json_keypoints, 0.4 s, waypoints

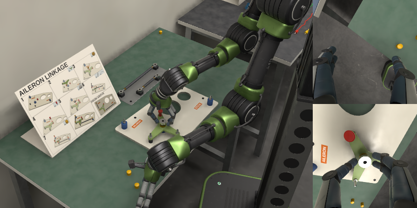R 438 154 66, -12 -2 -99, -99 -3 12, 34, tips 0 -26 146, 12 25 147, -12 25 147. L 413 564 108, 23 24 -94, 16 -97 -20, 126, tips 0 75 145, 12 -74 147, -12 -74 147. Base. Camera 196 1390 1270, 16 -73 -66, -97 -24 2
{"right": {"points": [452.3, 155.9, 184.6, 464.3, 154.6, 62.3, 411.0, 152.8, 68.8], "thumb": [0.0, -25.9, 145.8], "index": [11.5, 25.1, 146.8], "middle": [-11.5, 24.8, 146.8]}, "left": {"points": [385.3, 535.2, 221.2, 424.7, 493.0, 93.1, 401.4, 634.2, 122.7], "thumb": [0.0, 75.2, 145.4], "index": [11.5, -74.1, 146.5], "middle": [-11.5, -74.1, 146.5]}, "base": [0.0, 0.0, 0.000]}

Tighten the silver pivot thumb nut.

{"right": {"points": [448.3, 162.7, 185.2, 459.8, 171.6, 63.1, 417.9, 138.5, 68.5], "thumb": [0.0, -25.8, 145.8], "index": [11.5, 25.2, 146.7], "middle": [-11.5, 24.2, 146.7]}, "left": {"points": [385.4, 535.4, 221.0, 424.8, 493.3, 92.9, 401.5, 634.4, 122.7]}, "base": [-0.1, 0.2, 0.000]}
